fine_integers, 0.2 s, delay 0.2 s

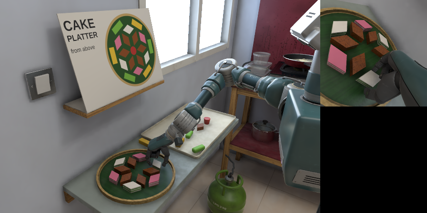R 527 -97 26, 1 0 -100, 97 24 0, 25, tips 15 19 124, 15 75 126, 7 44 74, -10 41 65, -21 39 59. Base. Camera 238 673 666, 31 -85 -42, -94 -34 1
52723,-9698,2589,19389,24669,51,2550,1485,1887,12412,1514,7516,12559,659,4357,7388,-965,4134,6499,-2104,3937,5898,0,0,0

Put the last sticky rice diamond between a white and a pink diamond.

52549,-9767,3507,19394,24669,51,2566,1519,1906,12412,1518,7495,12557,659,4360,7401,-967,4092,6540,-2081,3941,5903,-8,24,2
